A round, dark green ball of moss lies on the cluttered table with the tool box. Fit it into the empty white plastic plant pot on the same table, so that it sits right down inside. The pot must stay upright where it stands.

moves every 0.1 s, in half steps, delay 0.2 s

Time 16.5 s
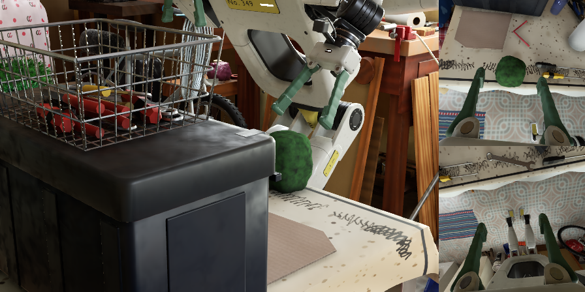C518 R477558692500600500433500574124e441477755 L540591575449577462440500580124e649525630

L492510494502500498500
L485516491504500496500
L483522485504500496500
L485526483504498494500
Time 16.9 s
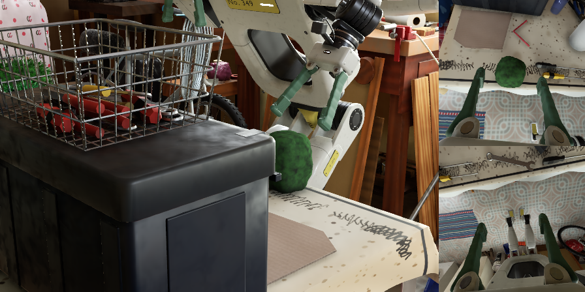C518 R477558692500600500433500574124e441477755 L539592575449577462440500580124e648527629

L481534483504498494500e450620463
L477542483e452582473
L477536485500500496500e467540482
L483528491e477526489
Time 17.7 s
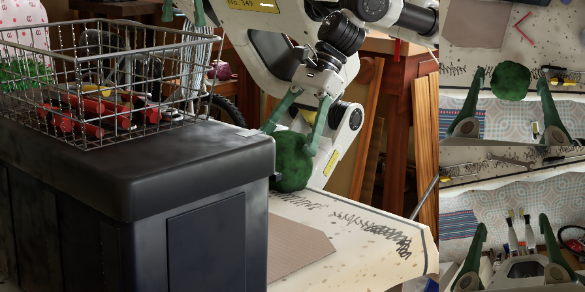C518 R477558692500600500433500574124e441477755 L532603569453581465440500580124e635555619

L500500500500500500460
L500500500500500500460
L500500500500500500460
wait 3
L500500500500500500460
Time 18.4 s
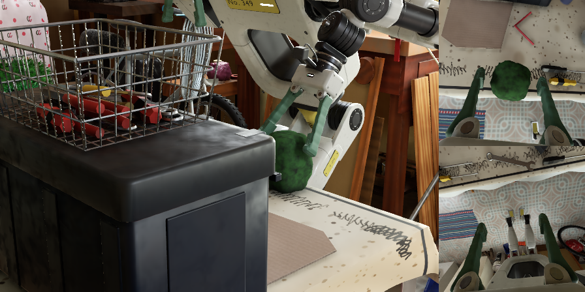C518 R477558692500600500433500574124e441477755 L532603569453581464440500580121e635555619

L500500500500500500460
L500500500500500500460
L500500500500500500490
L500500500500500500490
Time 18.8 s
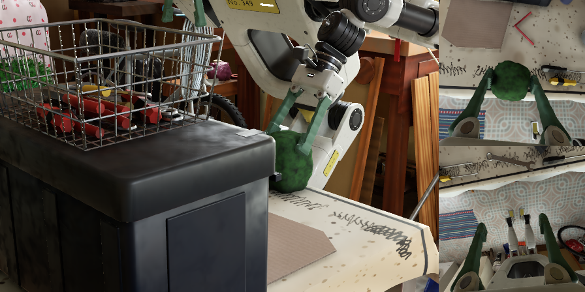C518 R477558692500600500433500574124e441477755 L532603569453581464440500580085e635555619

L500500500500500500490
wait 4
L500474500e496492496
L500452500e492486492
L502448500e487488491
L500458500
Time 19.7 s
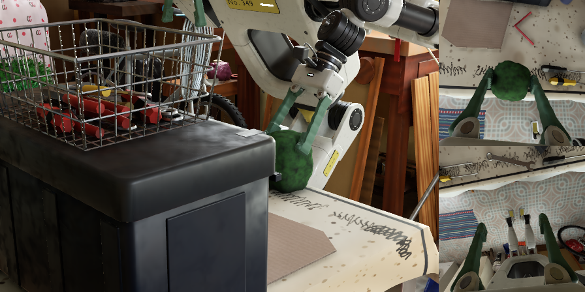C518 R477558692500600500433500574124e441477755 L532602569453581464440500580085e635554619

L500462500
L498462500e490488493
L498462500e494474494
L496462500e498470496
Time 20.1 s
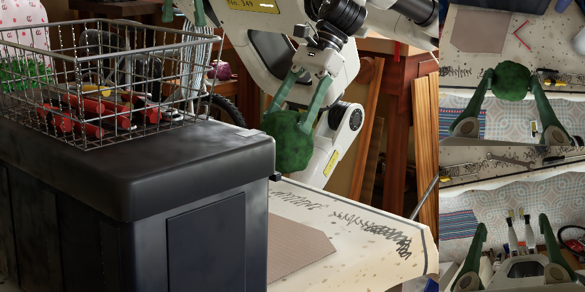C518 R477558692500600500433500574124e441477755 L532593569453581464440500580085e632553617

L494468502e498470496
L492472502e498470496
L490472503e494470494
L490472503e494470494
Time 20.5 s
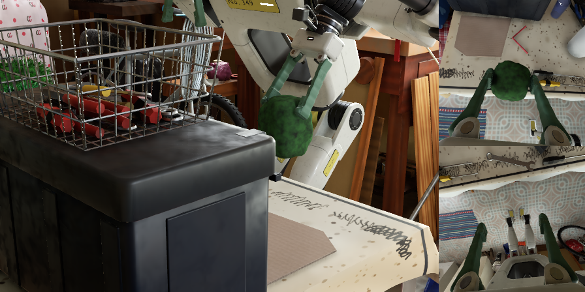C518 R477558692500600500433500574124e441477755 L531585569453581464440500580085e631547616

L490472505e494472496
Re498498500 L488472505e492472496
Re498502500 L480472507e486470495
L471470510e476466493
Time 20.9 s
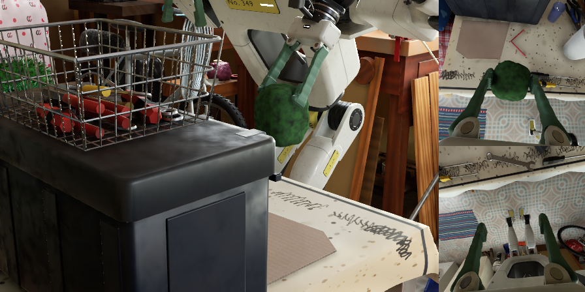C518 R477558692500600500433500574124e441477755 L529579570453581464440500580085e629540615

L463468512e469464490
L461470512e469466490
L447470517e457464486
L423472526e439450485
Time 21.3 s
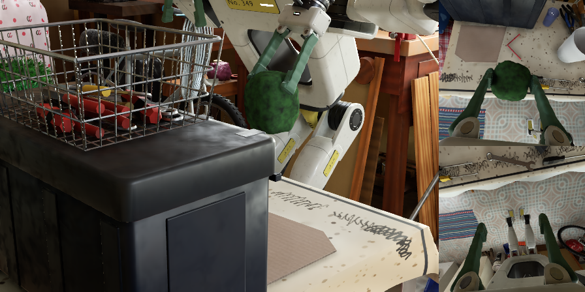C518 R477558692500600500433500574124e441478755 L523572572453581465440500580085e625533613

L408480531500500500500e425444486
L402488532e423444490
L400494534e419452493
L402498534500500502500e416462495
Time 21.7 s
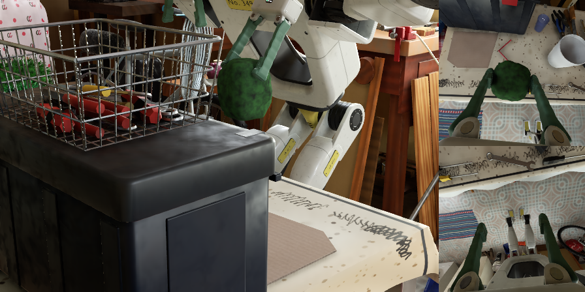C518 R477558692500600500433500574124e441478755 L509567576453581465440500580085e612523610

L402500532e412472497
L402500532e408474501
L402500534
L402498536
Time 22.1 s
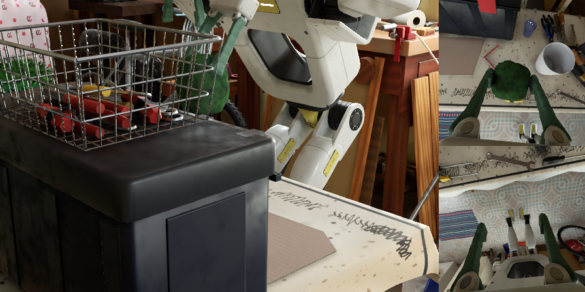C518 R477558692500600500433500574124e441477755 L490566582453581465440500580085e594515609

L402500534
L402500534
L402500534e405486525
L402498534e404482534
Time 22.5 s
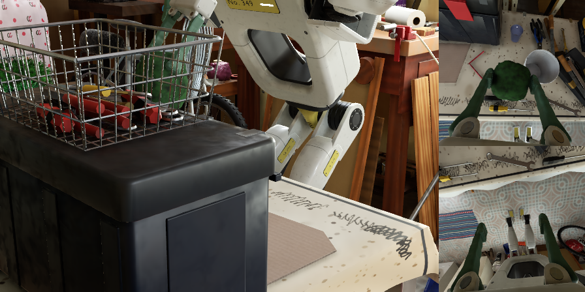C518 R477558692500600500433500574124e441477755 L466566590453581465440500580085e573511610

L402498534
L404500534
L417500527
L437500520
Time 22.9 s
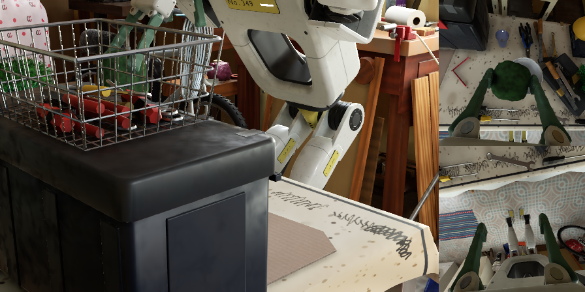C518 R477558692500600500433500574124e441477755 L445566597453581465440500580085e552508617

L463498512
hold
hold
L502500500
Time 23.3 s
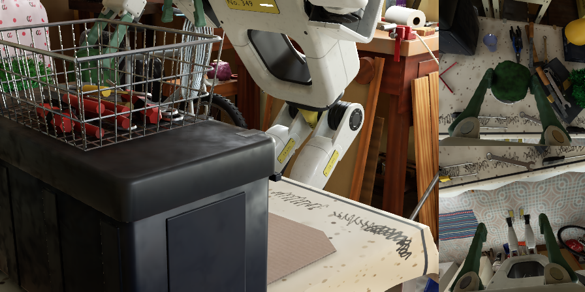C518 R477558692500600500433500574124e441477755 L431566601453581465440500580085e539508623

hold
L498514502
L498534504
L500552504e500518492
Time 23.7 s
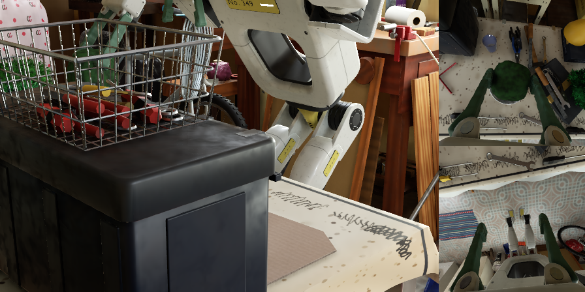C518 R477558692500600500433500574124e441478755 L431566601453581465440500580085e539508623

L500562502
L500566502502500500500
L500570500
L500568500
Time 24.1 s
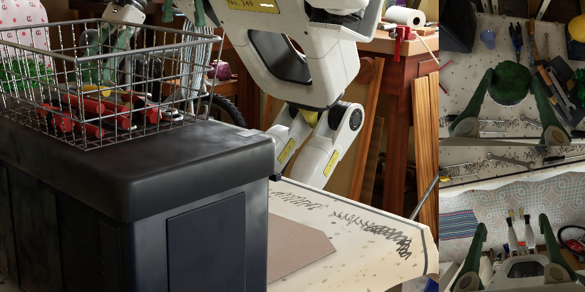C518 R477558692500600500433500574124e441478755 L430576602453581464440500580085e539512621

L500568502
L502562502
L502554500e502522494
L500540500e496512498
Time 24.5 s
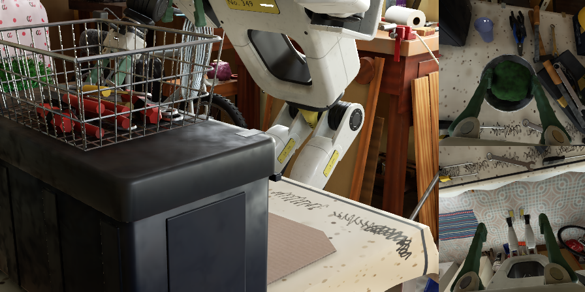C518 R477558692500600500433500574124e441478755 L430591602453581465440499580085e538521619

L500526500e498516496
L500520500e498514496
L500518500
L500516500
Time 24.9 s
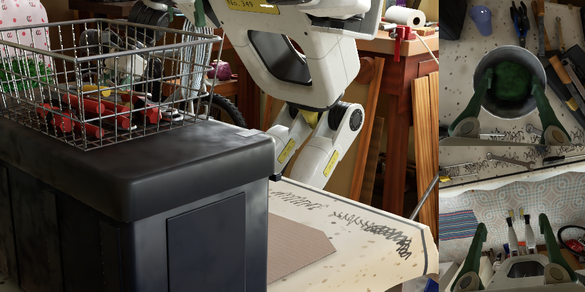C518 R477558692500600500433500574124e441478755 L430600602453581465440499580085e538525618

L502508500
hold
hold
L500500500500500500500
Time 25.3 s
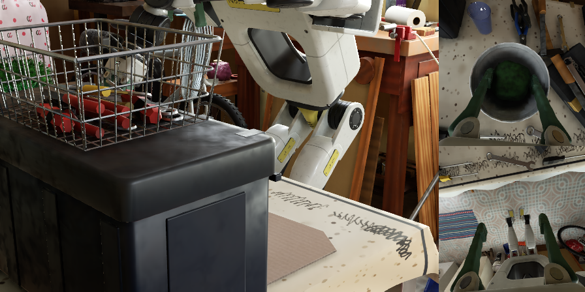C518 R477558692500600500433500574124e440477755 L430602602453581465440499580085e538527618

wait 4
L500500500500500500514
L500500500500500500512
hold
hold
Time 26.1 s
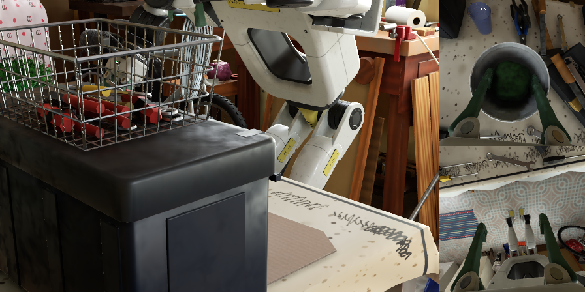C518 R477558692500600500433500574124e440477755 L430602602453581465440500580085e538527618

hold
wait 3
L500476498
L502450500502500500500
L508426506
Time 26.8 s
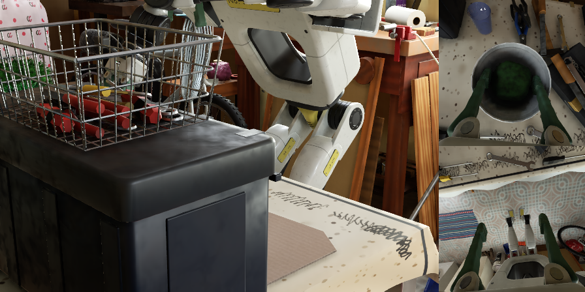C518 R477558692500600500433500574124e440477755 L430602602453581465440500580097e538527618

L519420515e516452503
L529418520e522446503
L536424526500500500527
L535438524
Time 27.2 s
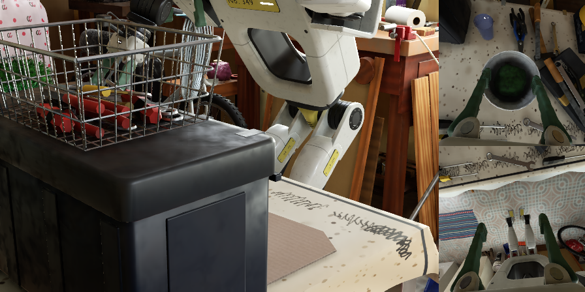C518 R477558692500600500433500574124e440477755 L432589603453581465440499580097e540519618

L529454518500500498500
L515476511
hold
L500502500
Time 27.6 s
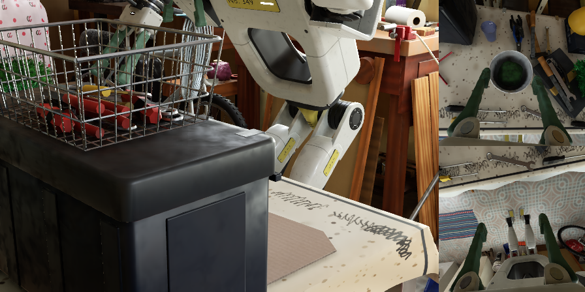C518 R477558692500600500433500574124e440477755 L439575608452581465440499580106e546511618

hold
hold
hold
hold
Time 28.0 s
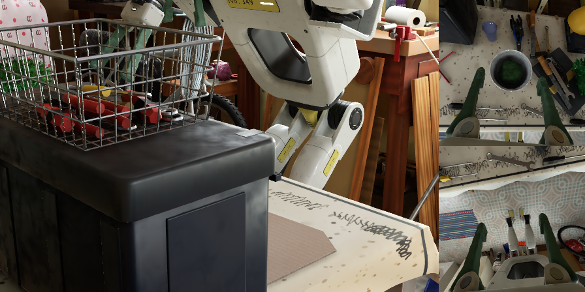C518 R477558692500600500433500574124e440477755 L440574609453581465440499580124e546511618

hold
hold
hold
hold
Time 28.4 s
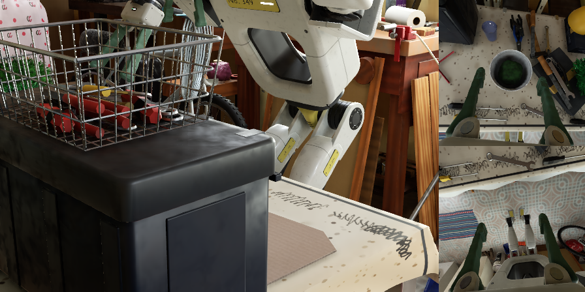C518 R477558692500600500433500574124e440477755 L440574609453581465440499580124e546511618

hold
hold
hold
hold
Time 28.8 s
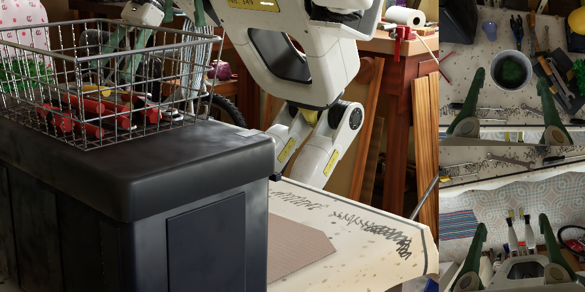C518 R477558692500600500433500574124e440477755 L440574609453581465440499580124e546511618

done
